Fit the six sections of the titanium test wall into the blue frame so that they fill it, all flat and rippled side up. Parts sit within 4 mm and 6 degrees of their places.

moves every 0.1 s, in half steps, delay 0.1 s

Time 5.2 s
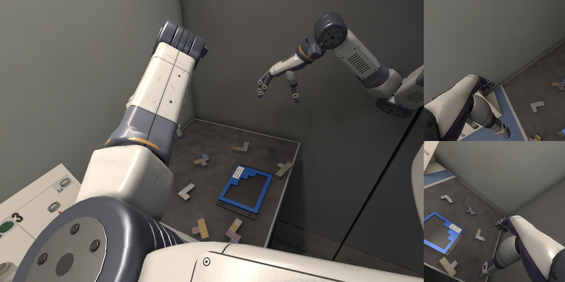C537 R546582410500600500412500547096t515488623i521606624m504606625r487607622l472604602e634582396 L460572357500600500588500453096t515512623i521394624m504394625r487393622l472396602e474545265

hold
B500505500
B500518500
B500535500
B500548501
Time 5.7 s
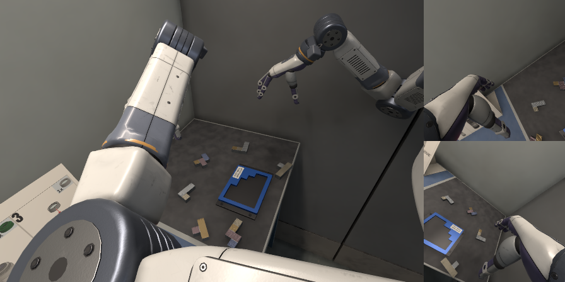C537 R544582406500600499412500547096t515488623i521606624m504606625r487607622l472604602e631582390 L458572353500600499588500453096t515512623i521394624m504394625r487393622l472396602e471545259

B500552501
B500547501
B500536500
B500518500
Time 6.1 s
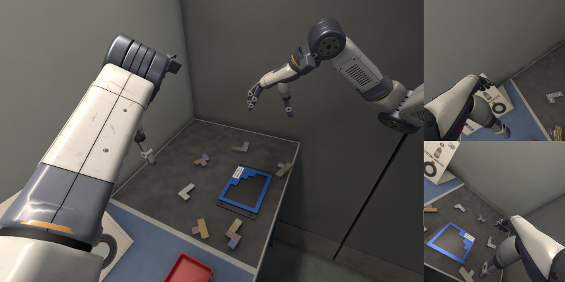C537 R533581385500600501412500547096t515488623i521606624m504606625r487607622l472604602e622582373 L446572332501600501589500454096t515512623i521394624m504394625r487393622l472396602e462545241

hold
hold
hold
hold
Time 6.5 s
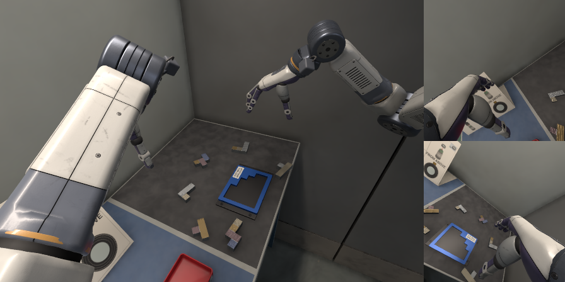C537 R534582387500600500412500547096t515488623i521606624m504606625r487607622l472604602e622582373 L448572335500600500588500453096t515512623i521394624m504394625r487393622l472396602e462545241

hold
hold
hold
hold
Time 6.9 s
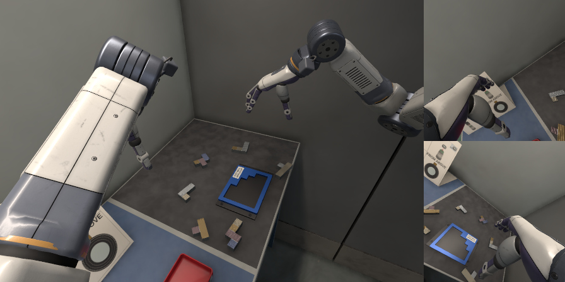C537 R533582385500600500412500547096t515488623i521606624m504606625r487607622l472604602e622582372 L447572333500600500589500454096t515512623i521394624m504394625r487393622l472396602e462545241

hold
hold
hold
hold
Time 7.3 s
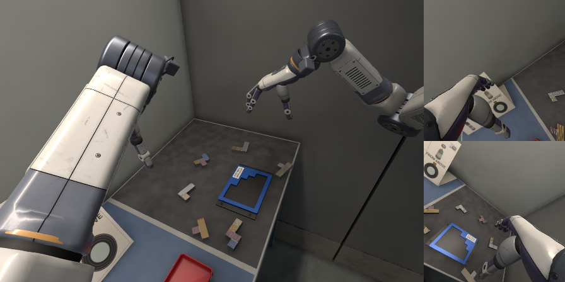C537 R533582386500600500412500547096t515488623i521606624m504606625r487607622l472604602e622582372 L447572333500600500588500453096t515512623i521394624m504394625r487393622l472396602e462545241

Ri501500500r500495501
Rm501500500r500472499l501485506
Ri502500500m502500500r501440477l505454502
Rr502441452l507436478
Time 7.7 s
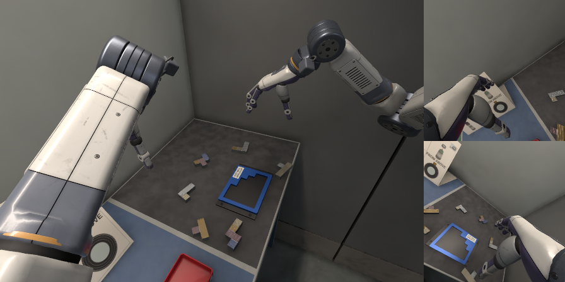C537 R533582386500600500412500547096t515488623i522605624m505606625r486575619l473586609e622582372 L447572333500600500588500453096t515512623i521394624m504394625r487393622l472396602e462545241

Rr504465447l506452454
Rr502491466l504480458
Rr500500488l501499477
Rr500500497l501500495
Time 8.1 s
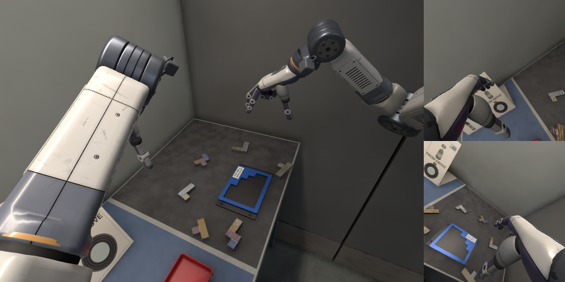C537 R533582386500600500412500547096t515488623i523606624m506606625r490540567l478538563e622582372 L447572333500600500589500453096t515512623i521394624m504394625r487393622l472396602e462545241

R500504503t500509501i501488501m500491500l501501497
R498512511t500512501i501485501m500488500
R498526521500498500500t500513501i500487500m500488500l500501498
R495542535500496500500t500512500i500489500m500488500
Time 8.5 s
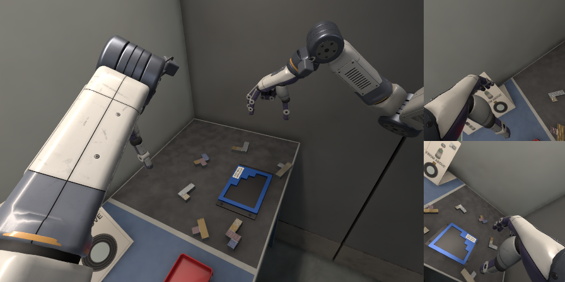C537 R533584388500600500412500547079t515499624i524591625m506595625r490540566l479539560e622582372 L447572333500600500589500453096t515512623i521394624m504394625r487393622l472396602e462545241

R493556546500494500500t500513500i500488500m500488500
R491568557500494500500t500513500i500487500m500488500
R489572561t500512500i500490500m500488500
R490574563501496502500t500509500i500495500m501494500
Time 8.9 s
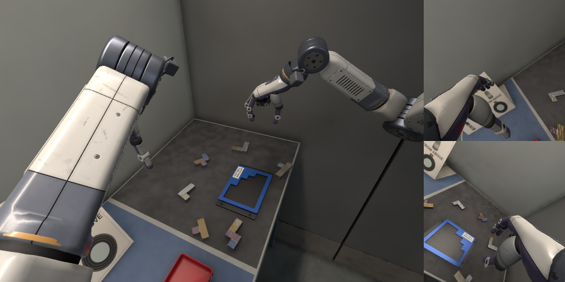C537 R532596397500600499410501543050t515514624i524577625m506581625r490540566l479539560e624585369 L447572333500600500589500453096t515512623i521394624m504394625r487393622l472396602e462545241

R490574563501494502500t500502500i500497500m501495500
R490576563500494500500t500502500i500499500m500497500
R490574563500494500500t500505499i500496499m500495499r500500499l500500499
R490574563501494502500t500501500i500499500m500498500r500501500l501500500
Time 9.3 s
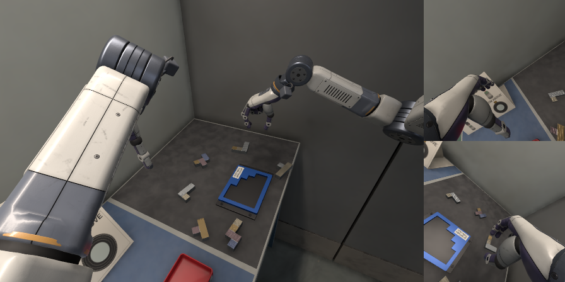C537 R530609409500600499408501540041t515519624i524574625m506575625r490540566l479539560e623586368 L447572333500600500589500453096t515512623i521394624m504394625r487393622l472396602e462545241

R490574563503494500500t500508499i500496500m500496499r500500499l500500499
R489576564503494500500t500499500i500502500m500501500r500500501l501500500
R489576564500494500500i500502500
R490576563500494500500
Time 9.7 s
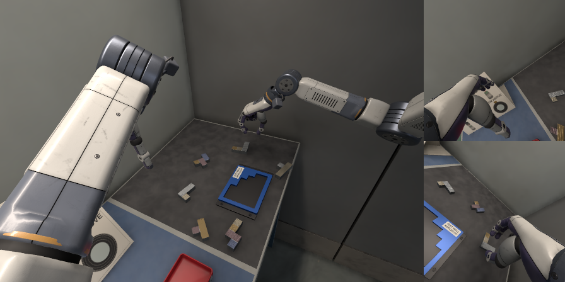C537 R528624421500600500407500536037t515521624i524573625m506574625r490540566l479539559e618587369 L447572333500600500589500453096t515512623i521394624m504394625r487393622l472396602e462545241

R491574560501494502500
R492578555
R493574546501496502500
R494564533
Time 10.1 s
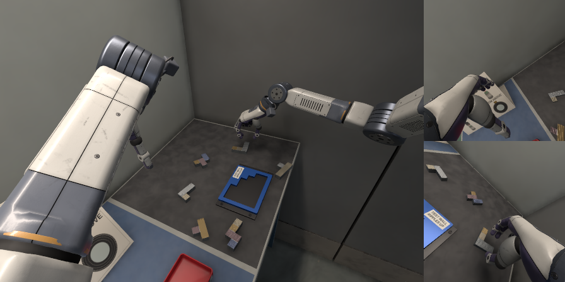C537 R526638432500600499406500533040t515520624i524575625m506575625r490540567l479539559e610588371 L447572333500600500589500453096t515512623i521394624m504394625r487393622l472396602e462545241

R496544522502498499500
R498526511
hold
R500504500
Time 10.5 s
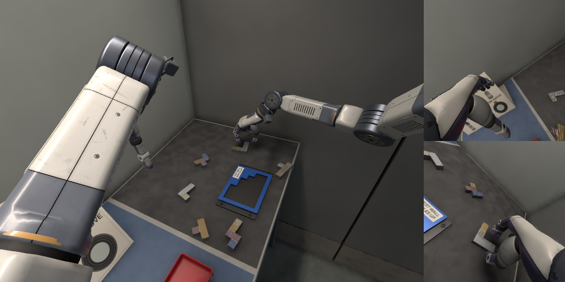C537 R526644435500600500405500532040t515520624i524575625m506575625r490540567l479539559e606589371 L447572333500600500589500453096t515512623i521394624m504394625r487393622l472396602e462545241

hold
hold
hold
hold
R499514498t500504500i500496500m500496500
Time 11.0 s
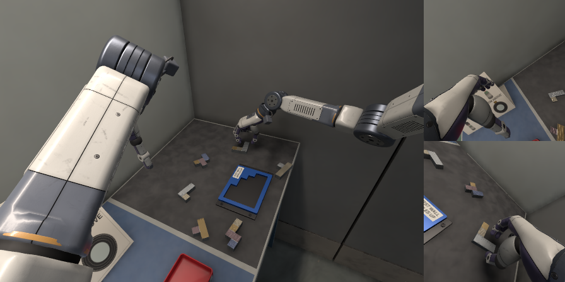C537 R526645435500600500405500532040t515520624i524575625m506575625r490540567l479539559e606589371 L447572333500600500589500453096t515512623i521394624m504394625r487393622l472396602e462545241

R498526497
R498530497i500495500m500496500
R500522500t500503500i500496500m500496500
R501512502t500503500i500496500m500496500
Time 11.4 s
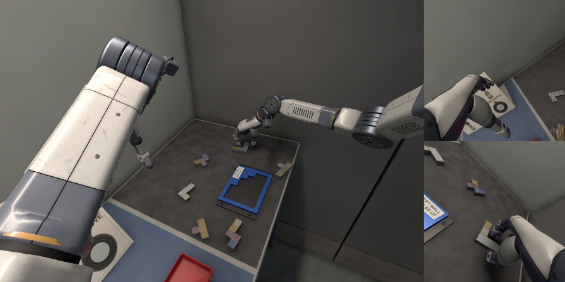C537 R525649434500600500405500532031t515524624i524569625m506570625r490540567l479539559e604590370 L447572333500600500589500453096t515512623i521394624m504394625r487393622l472396602e462545241

R503506500i500496500m500496500
Rt500503500i500496500m500496500
R502502499t500503500i500496500m500496500
Ri500496500m500496500
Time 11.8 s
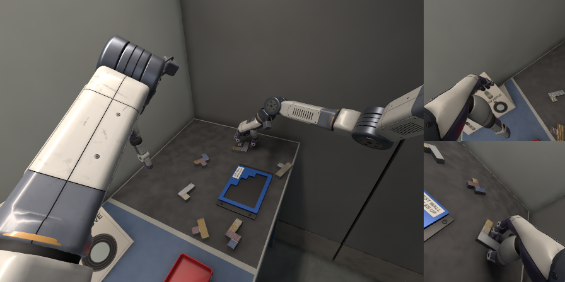C537 R526650434500600500405500532023t515527624i524565625m506565625r490540567l479539559e604590370 L447572333500600500589500453096t515512623i521394624m504394625r487393622l472396602e462545241

Rt500503500i499500500m500496500
Rt500503500i500501500m500501500
Rt500503500
Rt500504499i500496499m500497499r500500499
Rt501514496i499491498m499491497r500500497l500500498
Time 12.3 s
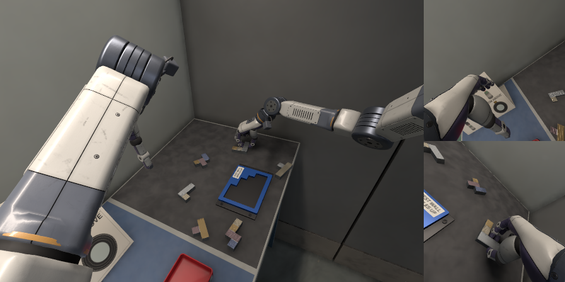C537 R526650434500600500405500532020t515530624i524565625m506565625r490540567l479539559e604590370 L447572333500600500589500453096t515512623i521394624m504394625r487393622l472396602e462545241

Rt502523491i498486496m499486495
Rt503526490i498486496m499487495r500500497l500500497
Rt503526490m500487495r500500497
Rr500500497l501500498
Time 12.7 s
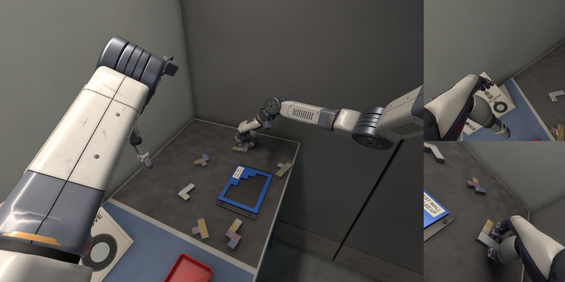C537 R526650434500600500405500532016t515531624i524562625m506562625r490540563l479539557e604590370 L447572333500600500589500453096t515512623i521394624m504394625r487393622l472396602e462545241

R500498500r500500497l501501498
R500494500i498487495r500500497l501501498
R500488500
R500480500t502526490r500501497l500500498
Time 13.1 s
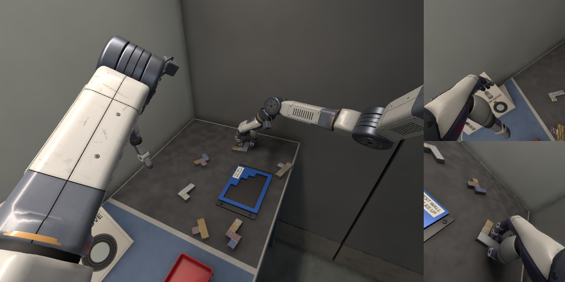C537 R526649434500600500405500532015t516531624i524562625m507562625r490540560l479540554e605590370 L447572333500600500589500453096t515512623i521394624m504394625r487393622l472396602e462545241

R500470493
R499464478l500500498
R499460457498502501500
R498464431498506501500r499501499l500501499e543514470
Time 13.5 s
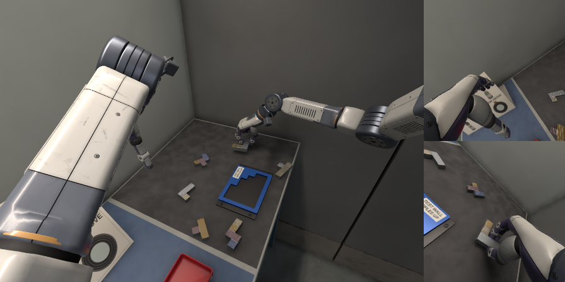C537 R526643431500600500405500533015t515531624i524562625m507562625r490541557l479540552e609590370 L447572333500600500588500453096t515512623i521394624m504394625r487393622l472396602e462545241

R497470409e546522458
R496484390500508500500
R496492383500508500500r500501499l500501499
R497498380498508501500
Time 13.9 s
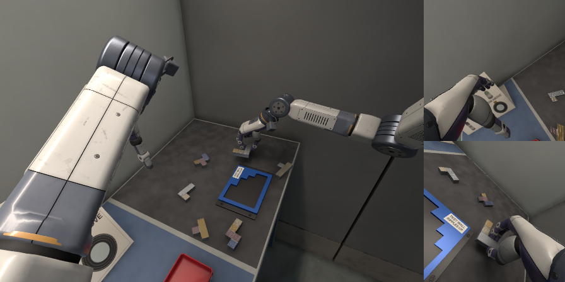C537 R525640412500600500407500537015t515531624i524562625m507562625r490542557l478541551e617594360 L447572333500600500588500453096t515512623i521394624m504394625r487393622l472396602e462545241

R497498380498508501500
R497500380500508500500
R495500379500508500500
R495500379499508498500
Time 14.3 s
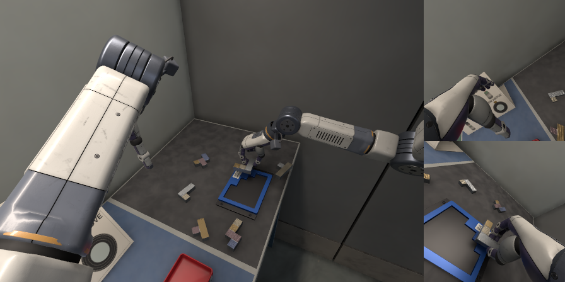C537 R524640389500600501409499542015t515531624i524562625m507562625r490542556l478542551e622600348 L447572333500600500589500453096t515512623i521394624m504394625r487393622l472396602e462545241

R497504385497508500500
R496514397498506501500e504526419
R498522413500506500500e502522426
R496524435e500514441
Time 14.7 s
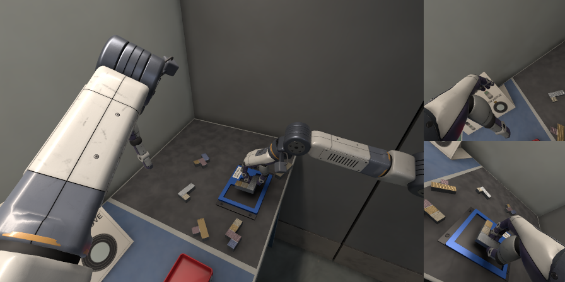C537 R524642370499600500411500546015t515531624i524562625m507562625r490542556l478542551e623605333 L447572333500600500589500453096t515512623i521394624m504394625r487393622l472396602e462545241

R498516460e501506467
R499510481498500501500
hold
hold
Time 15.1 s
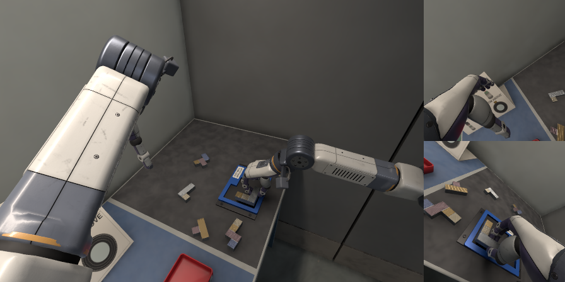C537 R524644364500600500412500547015t515531624i524562625m507562625r490542556l478542551e624606329 L447572333500600500589500453096t515512623i521394624m504394625r487393622l472396602e462545241

hold
hold
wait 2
R501504502498500501500
R501510502498498504500
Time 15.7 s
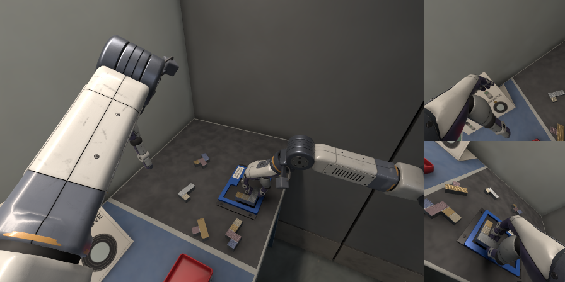C537 R524644364500600500412500547015t515531624i524562625m507562625r490542556l478542551e624606329 L447572333500600500589500453096t515512623i521394624m504394625r487393622l472396602e462544241

R501514502498498504500
R501514502t503526490m498487494r500501500
R502510499
R501506494
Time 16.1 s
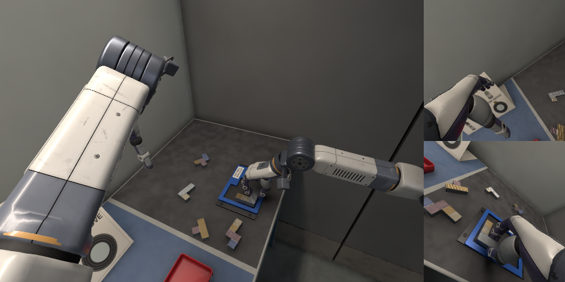C537 R524647365498600499411499546015t515531624i524562625m506562625r490542556l478542551e625605329 L447572333500600500589500453096t515512623i521394624m504394625r487393622l472396602e462544241

R501502492
R500502493
hold
R500500497
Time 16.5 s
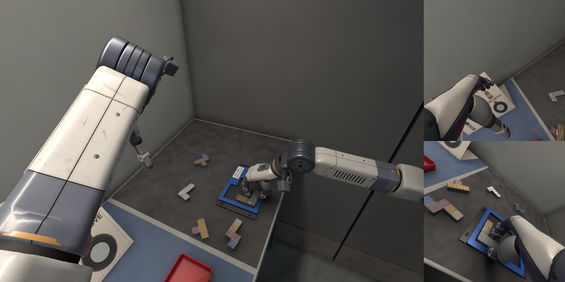C537 R524648364498600499411499546015t515531624i523562625m505562625r490543556l478542551e625605328 L447572333500600500589500453096t515512623i521394624m504394625r487393622l472396602e462544241

hold
hold
R502502499t501513496i499493498m500493497
Rt500499500i500499500m500499500
Rt500498500i500502500m500502500
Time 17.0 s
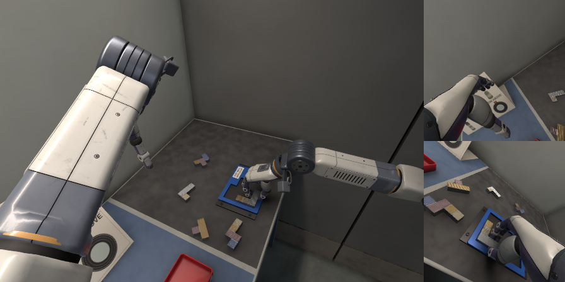C537 R524648364498600499411499546017t515531624i524563626m505563625r490543556l478542551e625605328 L447572333500600500589500453096t515512623i521394624m504394625r487393622l472396602e462544241

R502502499t500496500i500503500m500503500
hold
hold
hold
R500498500t500488501i500508500m500508500r500500503l500499503
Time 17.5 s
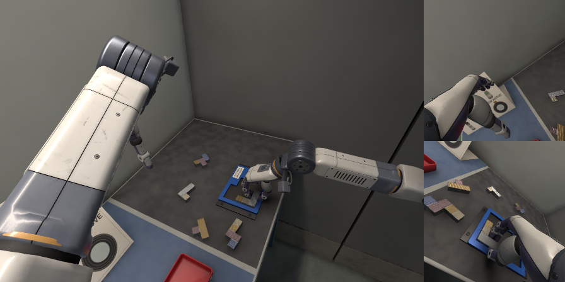C537 R524648363498600499411499546022t515529623i524566626m505566625r490543556l478542551e625605328 L447572333500600500589500453096t515512623i521394624m504394625r487393622l472396602e462545241

R500492500t500486501m500509500r500499504
R500482500t500486501i500507500m501507500r500497505l501498506
R498474501500502500500t500497500r500498505l500499503
R483466504t500502500r500500504l500500503
